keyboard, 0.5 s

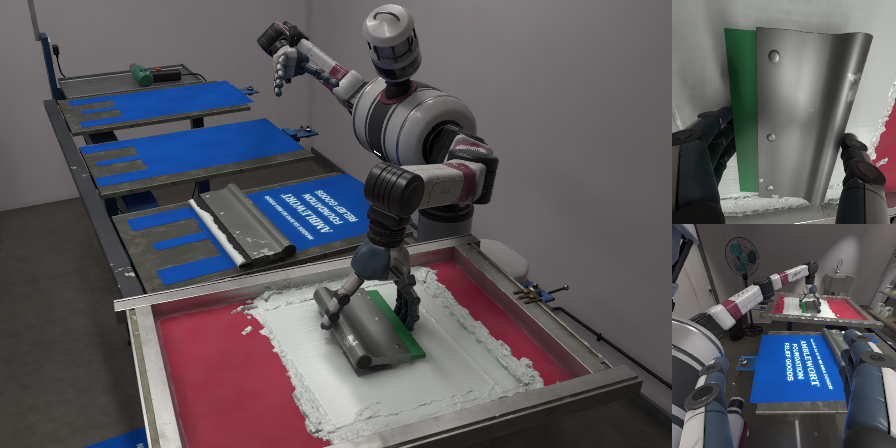R -76 458 1676, 40 27 -88, -89 -12 -44, 126, tips 0 -75 145, 23 74 147, 0 74 147, -23 74 147. L 53 661 953, -15 99 -5, -93 -16 -34, 122, tips 0 75 145, 23 -64 146, 0 -64 146, -23 -64 146. Camera 695, 0 45 89, 100 1 0

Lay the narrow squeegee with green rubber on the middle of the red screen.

L> z4 thumb 0 9 -5 index 0 -16 -4 middle 0 -18 -4 ring 0 -16 -4
